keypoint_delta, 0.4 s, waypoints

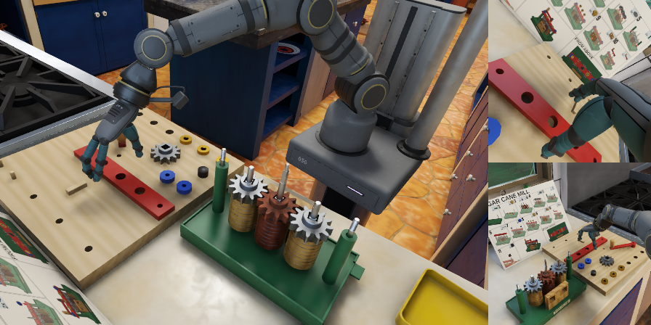R -189 401 483, 0 100 0, -61 0 -79, 81, tips 12 -8 103, 18 87 105, 3 88 105. Base. Camera 471, 7 61 79, 99 -11 0

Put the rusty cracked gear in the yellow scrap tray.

R507372501520500482511499489t500499501i500500500m500500500 B500500500
